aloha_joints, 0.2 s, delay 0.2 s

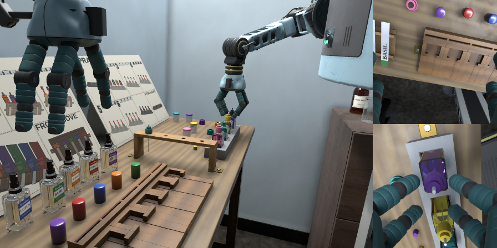R joints 55 97 -77 135 -103 72 62, 307 -348 88, 0 0 -100, -93 38 0, 28, tips 19 -22 131, 19 22 130, -19 22 131, -19 -22 131. L joints 89 49 -81 83 -92 98 -57, 538 284 220, 0 0 -100, 0 -100 0, 112, tips 19 66 131, 19 -66 131, -19 -66 131, -19 66 131. Torso joints 690. Base. Camera 349 613 301, 11 -96 -27, -99 -13 4
[1.555, 0.863, -1.417, 1.449, -1.599, 1.710, -0.987, 1.00, 0.019, 0.066, 0.131, 0.019, -0.066, 0.131, -0.019, -0.066, 0.131, -0.019, 0.066, 0.131, 0.963, 1.699, -1.338, 2.356, -1.789, 1.259, 1.087, 0.25, 0.019, -0.022, 0.131, 0.019, 0.022, 0.130, -0.019, 0.022, 0.131, -0.019, -0.022, 0.131, 0.690, 0.000, 0.000, 0.000]

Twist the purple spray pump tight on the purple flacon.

[1.555, 0.863, -1.418, 1.449, -1.600, 1.710, -0.987, 1.00, 0.019, 0.066, 0.131, 0.019, -0.066, 0.131, -0.019, -0.066, 0.131, -0.019, 0.066, 0.131, 0.987, 1.768, -1.391, 2.411, -1.801, 1.230, 0.059, 0.25, 0.019, -0.022, 0.131, 0.019, 0.022, 0.130, -0.019, 0.022, 0.131, -0.019, -0.021, 0.131, 0.691, 0.000, 0.000, 0.000]
